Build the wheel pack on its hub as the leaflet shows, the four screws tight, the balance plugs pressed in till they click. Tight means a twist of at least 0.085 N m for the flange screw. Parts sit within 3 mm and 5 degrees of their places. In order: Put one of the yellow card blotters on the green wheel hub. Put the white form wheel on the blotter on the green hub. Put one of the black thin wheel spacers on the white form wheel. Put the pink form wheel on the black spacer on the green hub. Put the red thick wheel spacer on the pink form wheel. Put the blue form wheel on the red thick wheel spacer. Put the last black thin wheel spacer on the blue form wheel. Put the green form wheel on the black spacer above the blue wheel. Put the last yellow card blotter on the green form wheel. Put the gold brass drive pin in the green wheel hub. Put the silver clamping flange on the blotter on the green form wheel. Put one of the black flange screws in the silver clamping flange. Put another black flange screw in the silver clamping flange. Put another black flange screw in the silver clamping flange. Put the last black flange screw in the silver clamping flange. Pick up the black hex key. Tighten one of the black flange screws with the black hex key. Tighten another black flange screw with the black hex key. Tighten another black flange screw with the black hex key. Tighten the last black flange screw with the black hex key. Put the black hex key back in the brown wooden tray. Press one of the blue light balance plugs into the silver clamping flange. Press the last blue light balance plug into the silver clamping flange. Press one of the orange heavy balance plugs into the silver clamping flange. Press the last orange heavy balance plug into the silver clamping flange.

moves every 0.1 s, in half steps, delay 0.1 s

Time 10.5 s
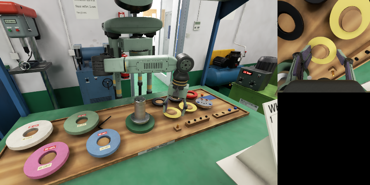C527 R541594380496600503591505459076e454538393

hold
hold
hold
hold
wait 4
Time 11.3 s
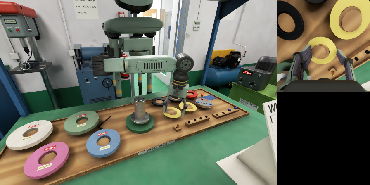C527 R541594380496600502591505459076e454538393

hold
hold
hold
hold
hold
hold
hold
hold
hold
R484502506
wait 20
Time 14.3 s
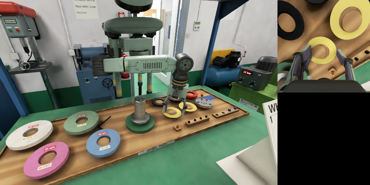C527 R541594380496600502591504459075e454538394

hold
R485502505
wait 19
R487502506500500503490
hold
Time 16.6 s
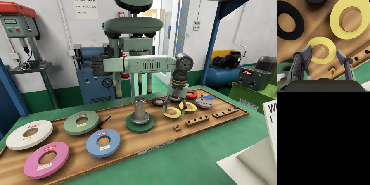C527 R541594380496600502591504459075e454538394

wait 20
R485502505
hold
hold
hold
